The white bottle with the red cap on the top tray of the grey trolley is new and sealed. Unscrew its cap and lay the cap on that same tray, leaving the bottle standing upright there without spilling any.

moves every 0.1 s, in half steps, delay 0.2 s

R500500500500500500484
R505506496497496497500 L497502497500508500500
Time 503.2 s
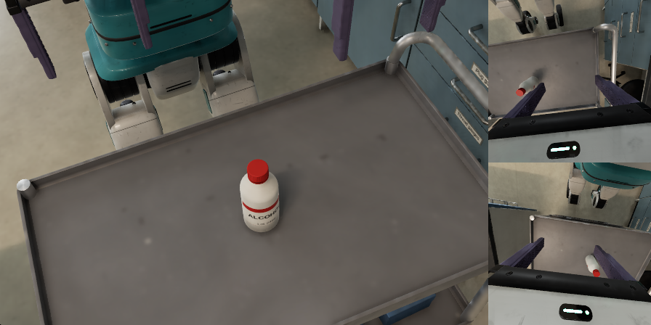C556 R442640392500600500593500537128e368585395 L543643398500600500593500538128e562589470

R512516490493492492500 L492504494500522500493
R522528483486484483500 L481508487502542499500
R532540475480476475500 L473512479502562499486
R540550467475472468500 L467514475500576500500e490508469
R547556464472468465500 L464516473498584501493e489508470
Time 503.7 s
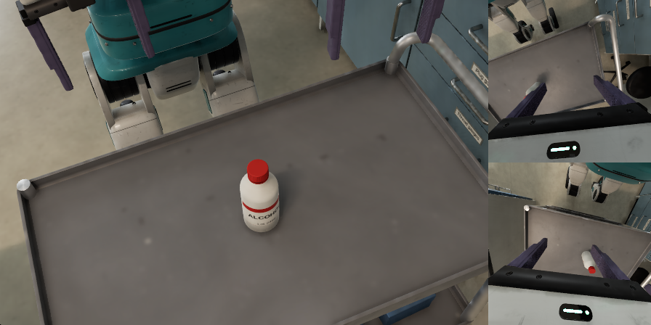C556 R446644389509599493589495546112e366588394 L540645396500600501599500514114e562590468

R551558463469464461500 L463516474500588500500e489512466
R551558463467462462500 L462516472500588500494e489514464
R550556465467464462500 L461516470500588500500e487514464
R551556467468464460500 L459518469500588500493e484518463
R551554469468464460500 L456520468498590501500e482516462
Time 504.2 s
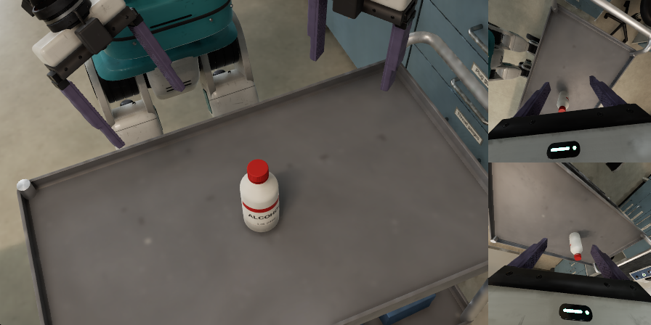C556 R459660379547585476565486575112e354602391 L530649389500600501578500437101e559593458

R549554470469464461500 L456520468500590500493e477516461
R546550473470466463500 L456518468500588500500e475518460
R538546475473470467500 L454520468501588502493e473518460
R529538480477476474500 L456520468499588503500e473518462
R519528486484482482500 L458518467498588501494e472520463
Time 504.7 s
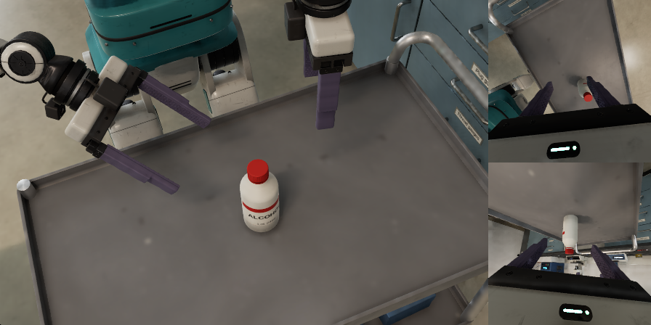C556 R473674371581555477532493595112e345623390 L518654380500600501504501400080e553598447

R510516493493490490500 L459518469498590501500e470518463
R505506496496496495500 L461518470500590500493e471520469
R501502497 L462516472500588500500e470518470
L463516474500588500493e468518472
L464516473498586501500e469516474
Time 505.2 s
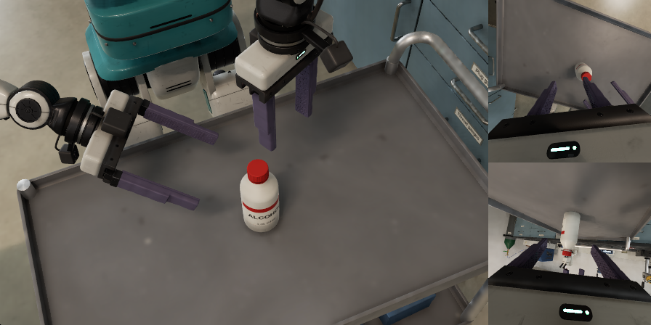C556 R477680369589542482519500598112e345632389 L506659372500600501427501432067e544603436

L467514475498580501500e469514476
L473510479500564500500
L481508487500546500500
L489506493499526503500
L497502497498510501500
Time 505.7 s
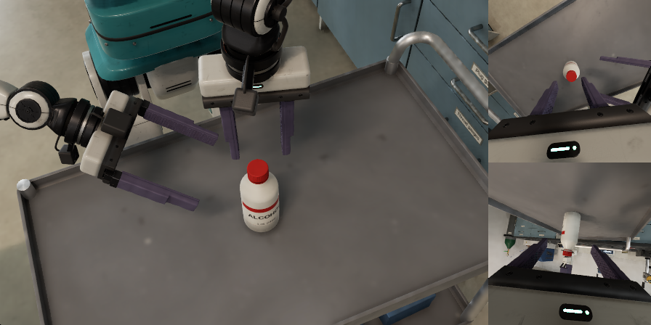C556 R477680369589542482520500598112e345632389 L498663365501600501400501497060e535608429

hold
L500500500500500500500
hold
L500500500
R506504498 L500504500
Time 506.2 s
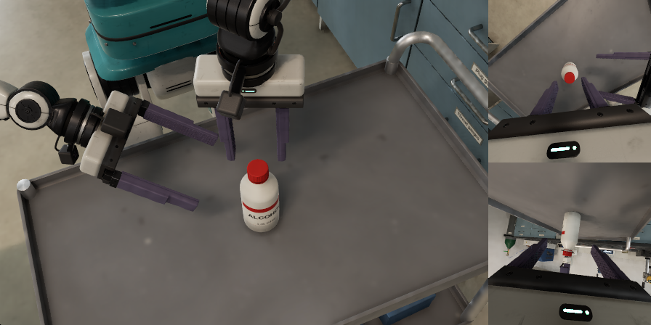C556 R477680368589542482520500598112e345632389 L497664365500600500400500505060e534609428

R516512497 L499510498
R531520492 L499518498
R543528491 L499522498500500500484
R555534489 L500524500
R565538486500502500468 L500524500
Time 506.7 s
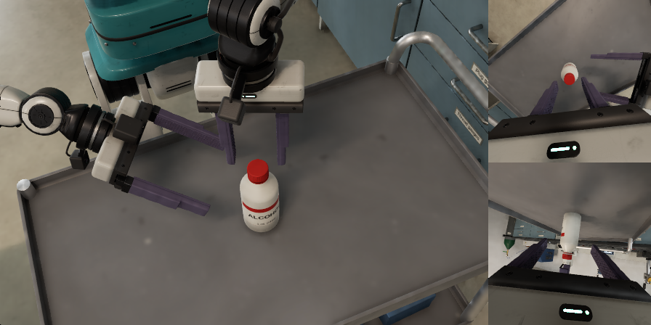C556 R482683367589542482519500598112e348635387 L497666364500600500400500505060e535610428

R565536486 L501522497
R559530488 L502522499
R547524489 L500522500
R533518492e532526494 L500520500e502502499
R520510496e520520498 L498512501
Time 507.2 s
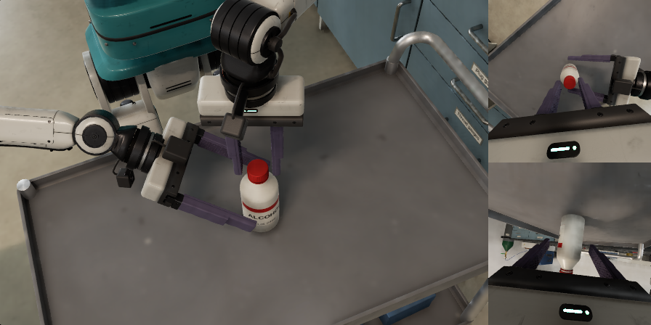C556 R499692364589542482520500598091e364646379 L497673364500600500400500505044e536613428

Re506510500
L500500500
R499498498500500500460 L500500500500500500460
R499500498500500500460 L500500500500500500460
R500500500500500500460 L500500500500500500460
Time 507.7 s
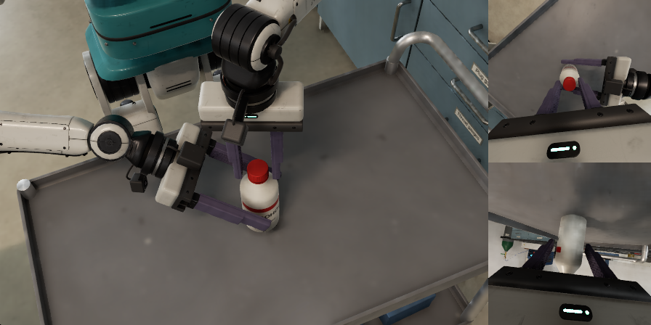C556 R502694363589542482520500598080e369650378 L497675364500600500400500505044e536613428

hold
R500500500500500500460
R500500500500500500460 L500500500500500500490
R500500500500500500490 L500500500500500500490
R500500500500500500490 L500500500500500500490
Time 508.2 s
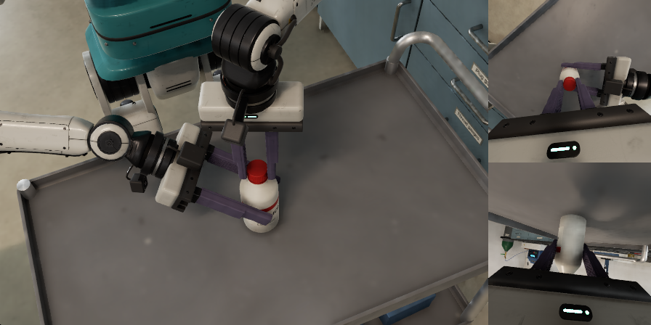C556 R502694363589542482520500598059e369650378 L497675364500600500400500505030e536613428

R500500500500500500490
hold
hold
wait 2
L500500500500484500500
L500500500500466500500
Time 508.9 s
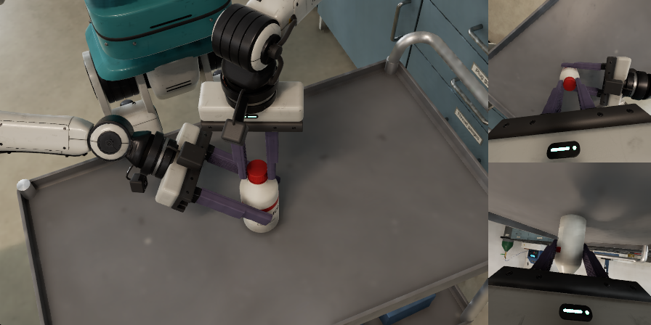C556 R502694363589542482520500598059e369650378 L497675364500600500400500505030e536614428

L500500500500446500500
L500500500500428500500e496492499
L500498500500414500500
L500498500500404500500
L500498500500400500500e497486503
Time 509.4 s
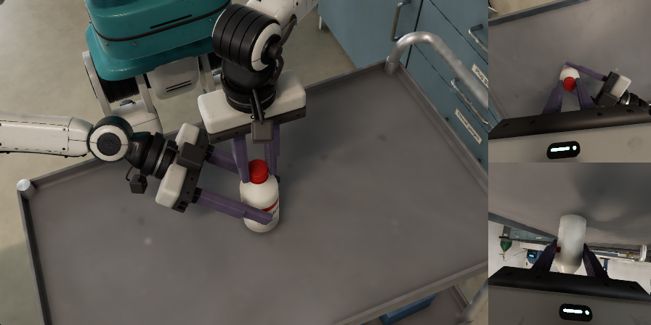C556 R502694363589542483519500598059e369649378 L497675364500600500408500460030e536613428

L500496500500400500500
L500496500499400498500
L500496500499400498500e494488502
L500496500500400500500
L500494500500400500500e492484502
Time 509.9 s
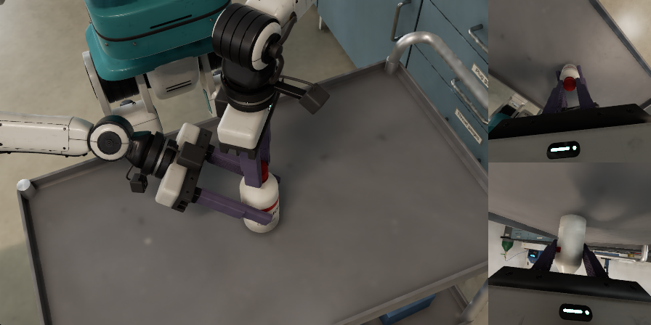C556 R502694363589542482520500598059e369650378 L497675364500600500479500402030e536610428

R500500500 L500496500500398500500
L500496500500398500500e492484502
L501496502500400500500
L500496500500400500500
L500498500502400499500e488484502
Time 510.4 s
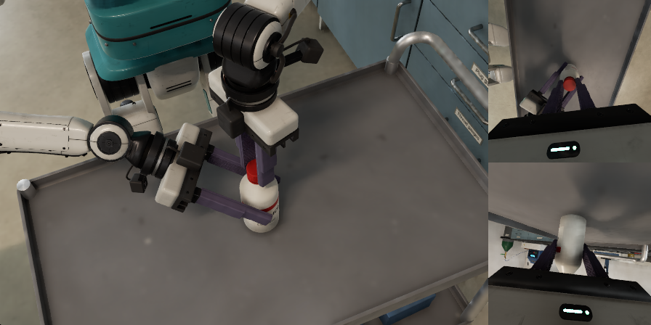C556 R502694363589542482520500598059e369650378 L497674364500600500569500427030e534607429

L500496500502400499500
L500496500499400498500
L501496502499400498500e490484503
L501496502500400500500
L500496500500400500500e489484504
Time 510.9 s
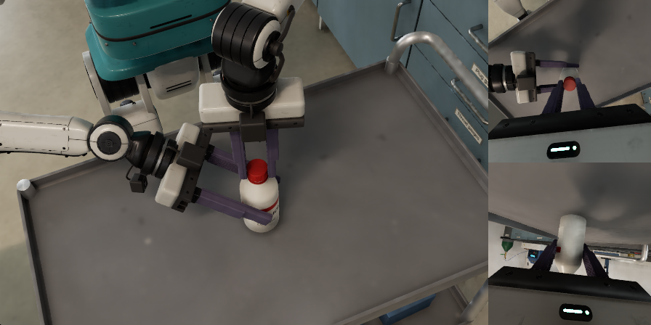C556 R502694363589542482520499598059e369649378 L497674364500600500599500514030e533603430

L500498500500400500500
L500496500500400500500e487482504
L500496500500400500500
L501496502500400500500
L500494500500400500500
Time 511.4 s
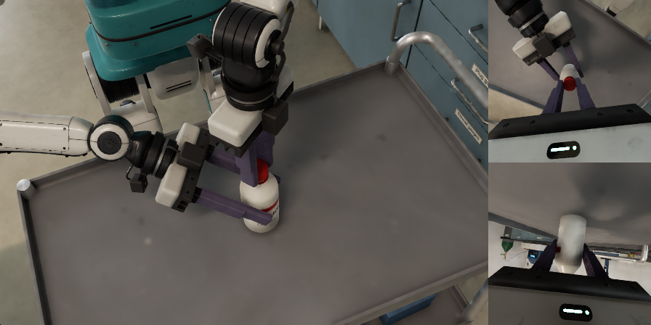C556 R502694363589542482520500598059e369649378 L497674364500600500545500589030e530599431

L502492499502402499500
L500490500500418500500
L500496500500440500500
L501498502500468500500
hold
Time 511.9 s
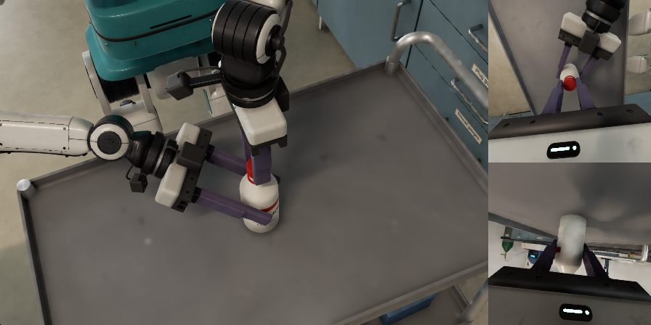C556 R502694363589542482520500598059e369650378 L496672364500600500462500592031e527596432

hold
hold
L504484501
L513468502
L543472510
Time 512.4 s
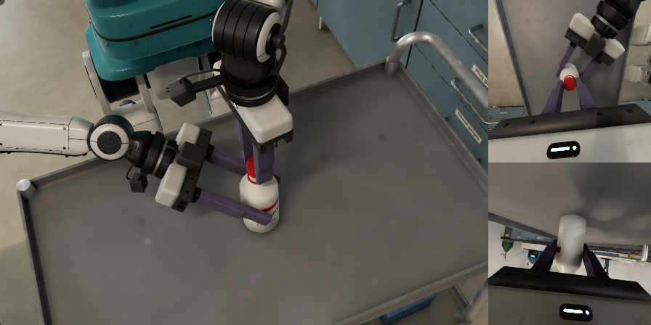C556 R502694363589542482520500598059e369650378 L497672364500600500454500589032e527595432

L575488518
L597498522
L604506524
L595530523
L583556518
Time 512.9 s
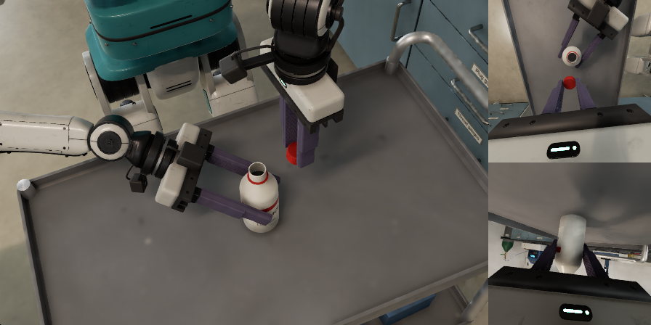C556 R502694363589543482520500598059e369650378 L514667368499600500454500589030e537593438

L560580512
L538596509
L518604505e527554492
L507604502e521558487
L503590501e512550486
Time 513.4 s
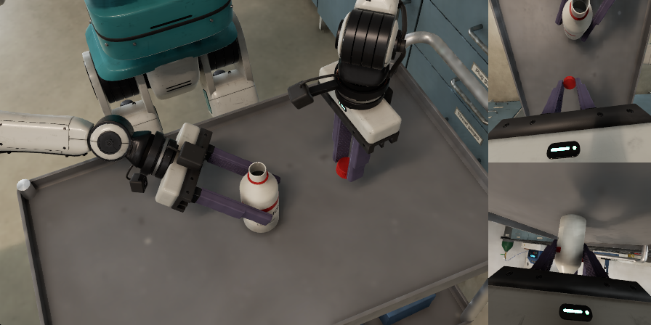C556 R502694363589542482520500598059e369650378 L532687372500600500454500589030e551601443

L500572500
L500552500
L500534500
L500516500
hold
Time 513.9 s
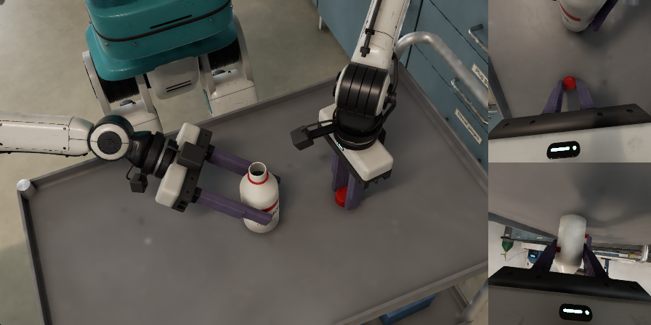C556 R502694363589542482520500598059e369650378 L532707372500600500454500589030e554614439

hold
hold
L502502499
hold
L502502499500500500500
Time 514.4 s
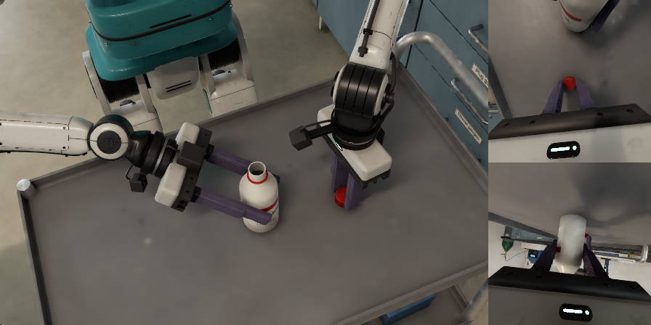C556 R502694363589542482520500598059e369650378 L532707372500600500454501589030e554614439

L500502500
L500500500
hold
hold
hold
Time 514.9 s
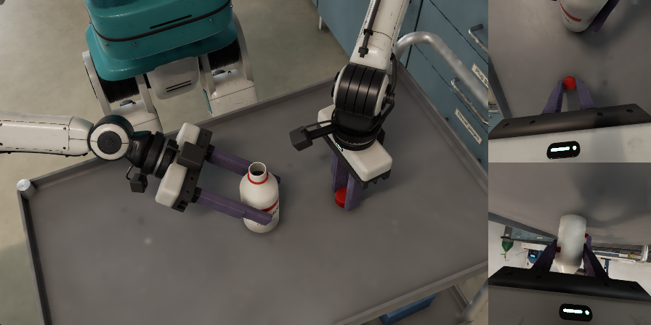C556 R502694363589542482520500598059e369650378 L532707372500600500454500589030e554614439

R500500500500500500521 L500500500500500500518
hold
hold
hold
hold
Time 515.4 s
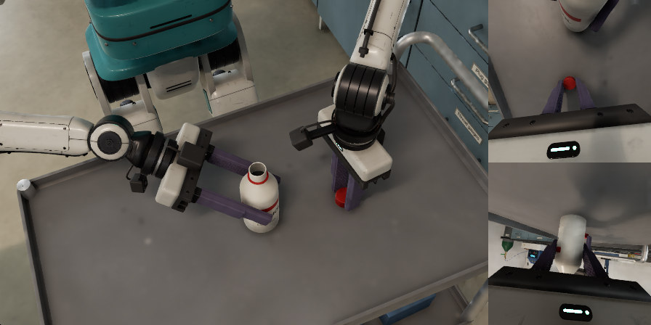C556 R502694363589542482520500598059e369650378 L532707372500600500454500589030e554614439

hold
R498500501500500500525 L500500500500500500521
R490494501 L500494500
R474486504 L500482500
R455476510 L503456501
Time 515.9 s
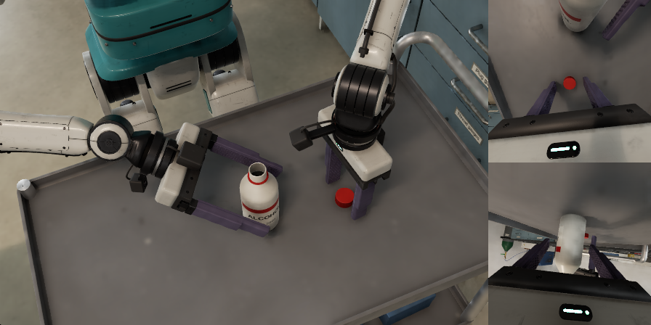C556 R502694363589542482520500598105e369650378 L532707372500600500454500589069e554614439

R435464514 L508430504
R423456516 L516414505
R421454516 L523412505e502462520
R433462515 L525426505e499468517
R451472511 L518446505e500478513
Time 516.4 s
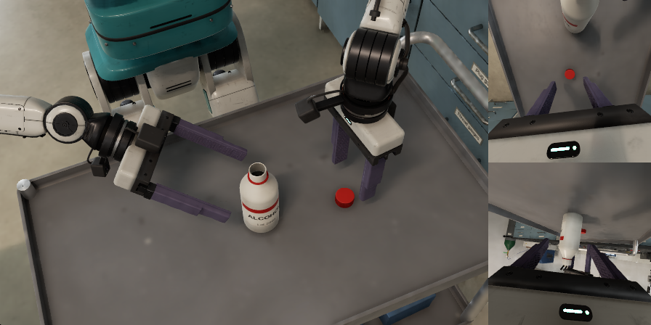C556 R486685366589542481521500598105e355642383 L535690373500600500454501589069e555608443

R473484506 L511470503
hold
hold
L500500500
hold
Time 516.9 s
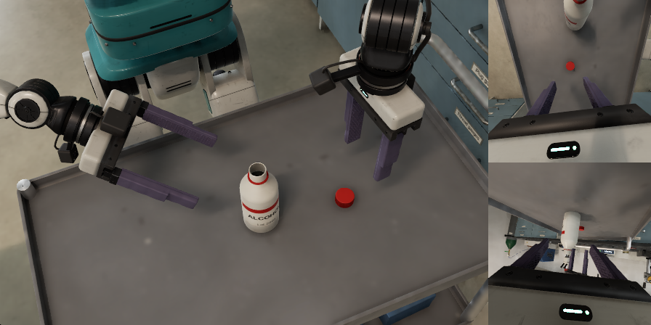C556 R477679368589542482520500598105e344634390 L538680373500600500454500589069e555603446

L500500500
hold
hold
hold
hold
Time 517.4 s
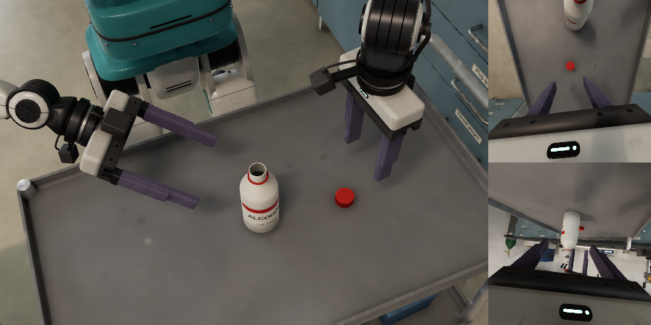C556 R477679368589542482520500598105e344634389 L538680373500600500454500589069e555603446

hold
hold
hold
hold
hold
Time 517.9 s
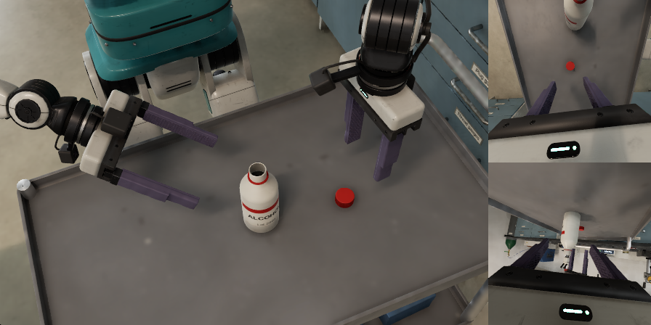C556 R477679368589542482520500598105e344634389 L538680373500600500454500589069e555603446

done
